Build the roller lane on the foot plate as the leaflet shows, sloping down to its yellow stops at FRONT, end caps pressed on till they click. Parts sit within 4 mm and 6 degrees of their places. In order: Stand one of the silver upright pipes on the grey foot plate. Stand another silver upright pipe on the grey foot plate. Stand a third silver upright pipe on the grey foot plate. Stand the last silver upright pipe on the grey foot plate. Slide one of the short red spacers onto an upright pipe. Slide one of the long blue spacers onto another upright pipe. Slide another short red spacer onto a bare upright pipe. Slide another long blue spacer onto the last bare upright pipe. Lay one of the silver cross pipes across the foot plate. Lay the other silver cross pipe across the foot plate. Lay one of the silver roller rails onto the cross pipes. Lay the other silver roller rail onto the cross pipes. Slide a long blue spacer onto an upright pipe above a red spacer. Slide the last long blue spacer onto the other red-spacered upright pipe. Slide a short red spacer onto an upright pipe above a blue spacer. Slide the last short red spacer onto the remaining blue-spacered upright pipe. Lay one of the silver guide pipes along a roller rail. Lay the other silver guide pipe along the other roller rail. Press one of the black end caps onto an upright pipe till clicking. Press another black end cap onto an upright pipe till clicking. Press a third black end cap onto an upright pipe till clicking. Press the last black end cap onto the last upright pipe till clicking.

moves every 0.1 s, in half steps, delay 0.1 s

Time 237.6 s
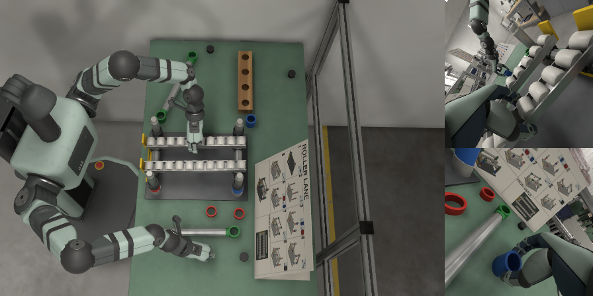C568 R490903318499600500598501481034t513514605i520561605m505560605r491534554e407820302 L483883412508600499503501600050t513492604i520430606m505430606r492466550e432795437

Ri499491498m500491498r500500498 Lt500502500r500500504
R498494500r500500498 L498496502
R500482500r500500498 L498488500
R495466507 L498470500
R483442524m500493498r500500498 L500448502500498498500
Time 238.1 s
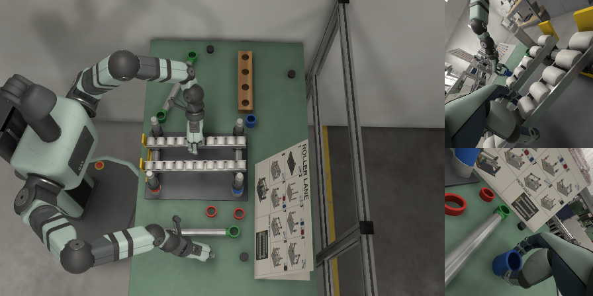C568 R490900318499600500598501481033t513515604i520561605m505560605r491534551e406819302 L483881412508600499503501600057t513495604i520426606m506426606r492466555e431794437

R469426542 L511434511500492500500
R456418558 L533436526500482502500
R450420568r500501498 L557444542500474502500
R450424570 L574452550498468502500
R452426570 L581458553498464502500
